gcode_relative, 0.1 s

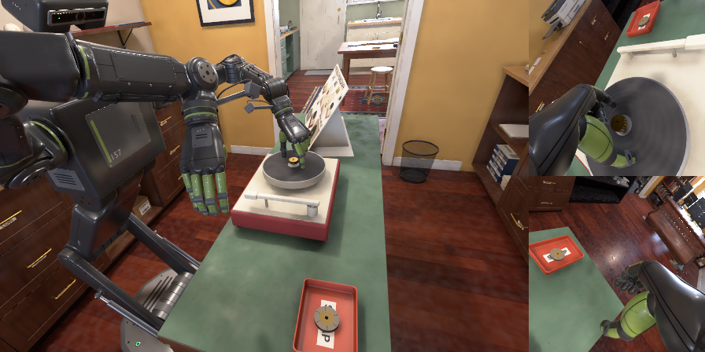R 455 -138 1073, 0 0 -100, 43 -90 0, 59, tips 15 9 124, 21 84 125, 4 84 125, -13 84 122, -27 83 111. L 505 216 956, 0 0 -100, -77 63 0, 55, tips 15 0 124, 15 -95 125, 6 -44 73, -10 -39 64, -22 -39 58. Base. Camera 691 -486 1377, -32 77 -55, 94 32 -9

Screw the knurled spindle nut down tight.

T1 G91 G1 X0.6 Y-0.5 Z-0.3 A0.0 B0.0 C0.0 S59.6
T2 G91 G1 X-8.8 Y6.0 Z-1.2 A-0.2 B0.1 C0.9 S54.6
T2 M100 (ring) 0.1 0.1 1.4
